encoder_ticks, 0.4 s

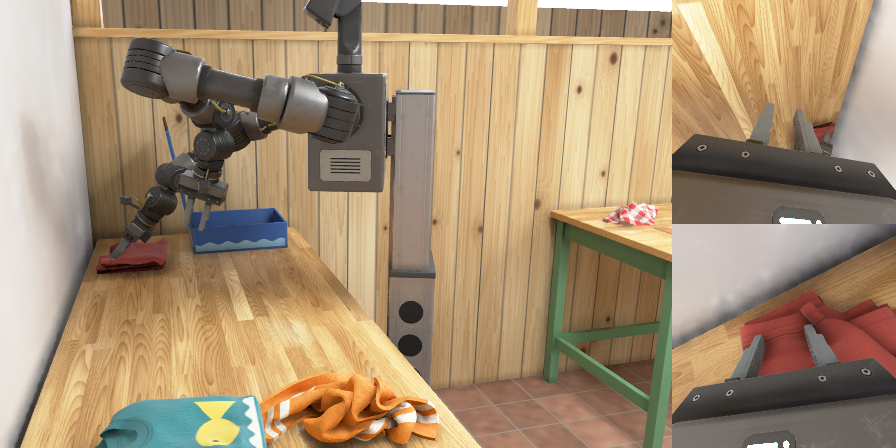R joints 79 12 -122 58 -25 -22 -48, 758 -152 58, 66 7 -75, 10 -99 0, 56. L joints 107 16 -114 135 -67 -21 116, 428 118 220, 31 -11 -94, 95 2 31, 28. Torso joints 814. Base. Camera -66 1593 590, 9 -97 -24, -100 -9 0
2941,2179,665,2705,1758,1797,1500,56,3261,2232,749,3589,1281,1808,3371,28,814,0,0,2048

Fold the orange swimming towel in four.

2986,2193,691,2748,1690,1807,1524,56,3261,2231,749,3589,1281,1808,3370,28,814,0,0,2048
